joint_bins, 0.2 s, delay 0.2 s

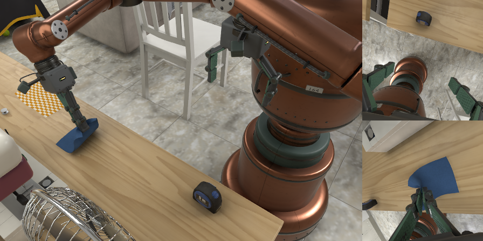R joints 61 79 -45 83 112 -83 20, 648 -447 821, 3 42 -90, -6 -90 -43, 4. L joints 104 29 -58 98 -81 105 -87, 425 -75 983, 0 0 -100, 0 -100 0, 138. Torso joints 255. Camera 971 173 1466, -56 -43 -71, -61 80 -1

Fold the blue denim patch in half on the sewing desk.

128 128 128 127 128 128 127 3 128 128 128 128 128 128 128 255 128
